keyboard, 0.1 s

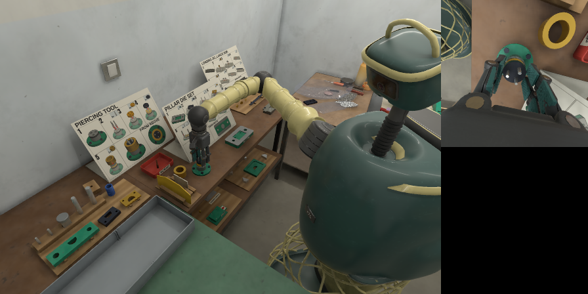R -88 795 890, 0 100 -1, -80 1 60, 43. Base. Camera 866, 0 63 78, 100 0 0

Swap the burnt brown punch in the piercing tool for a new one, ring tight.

> z26
